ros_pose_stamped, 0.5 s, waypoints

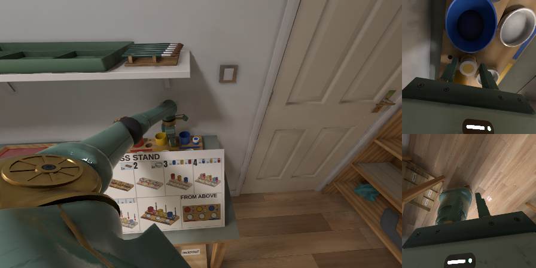R 361 -271 143, 5 0 -100, 0 -100 0, 30. L 485 598 63, 0 1 -100, -64 -77 -1, 50. Base. Head 41 39. Camera 116 57 629, 58 51 -63, 66 -75 0
right_pose: {position: {x: 0.3609, y: -0.2705, z: 0.1426}, orientation: {x: 1.000, y: 0.002, z: 0.025, w: 0.001}}
right_gripper: {position: 0.0298}
left_pose: {position: {x: 0.4854, y: 0.5977, z: 0.0633}, orientation: {x: -0.941, y: 0.339, z: 0.000, w: 0.003}}
left_gripper: {position: 0.0497}
base: {forward: 0.0000, left: 0.0000, turn_left: 0.000}
head: {pan: 0.722, tilt: 0.682}

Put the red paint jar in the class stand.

right_pose: {position: {x: 0.3609, y: -0.2706, z: 0.1425}, orientation: {x: 1.000, y: 0.001, z: 0.025, w: 0.001}}
left_pose: {position: {x: 0.4796, y: 0.5936, z: 0.1174}, orientation: {x: -0.941, y: 0.339, z: 0.000, w: 0.004}}
left_gripper: {position: 0.0547}
base: {forward: 0.0001, left: -0.0001, turn_left: 0.000}
